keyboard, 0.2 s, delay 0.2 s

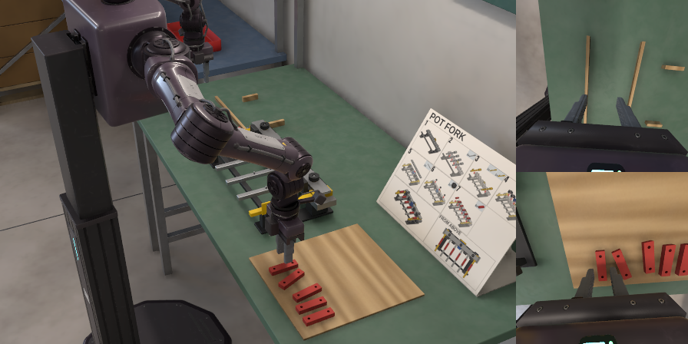R 38 1032 1211, -1 100 0, 41 0 -91, 29. L -229 935 1993, -1 100 0, 91 0 41, 54. Base. Camera 1084, -1 55 84, 100 3 0

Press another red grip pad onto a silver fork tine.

R> f1
